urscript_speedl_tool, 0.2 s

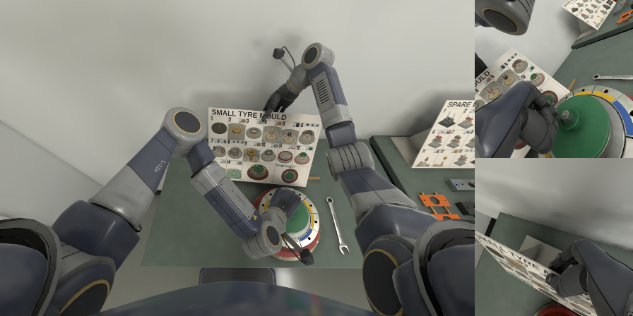R 99 430 470, -52 63 -57, -7 64 77, 0, tips 15 40 124, 21 52 125, 4 52 125, -12 50 121, -27 49 108. L 174 568 185, 20 95 25, -59 33 -74, 0, tips 21 -43 81, 18 -45 124, 6 -44 74, -10 -40 66, -22 -39 60. Base. Head 0 56. Camera 705, 0 83 56, 100 0 0

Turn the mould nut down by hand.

speedl(in_tool([-0.004, 0.001, -0.003, 0.00, 0.00, 0.00]), a=5) # right
rq_move(254) # right
set_thumb([0.000, 0.000, 0.000]) # right
set_index([0.000, 0.000, 0.000]) # right
set_middle([0.000, 0.000, 0.000]) # right
set_ring([0.000, 0.000, 0.000]) # right
set_little([0.000, 0.000, 0.000]) # right
speedl(in_tool([0.002, -0.004, 0.001, 0.00, 0.00, 0.00]), a=5) # left
rq_move(255) # left
set_thumb([0.000, 0.000, 0.000]) # left
set_index([-0.004, -0.005, 0.002]) # left
set_middle([0.000, 0.000, 0.000]) # left
set_ring([0.000, 0.000, 0.000]) # left
set_little([0.000, 0.000, 0.000]) # left
set_base([0.000, 0.000, 0.00])
set_head([0.00, 0.00])
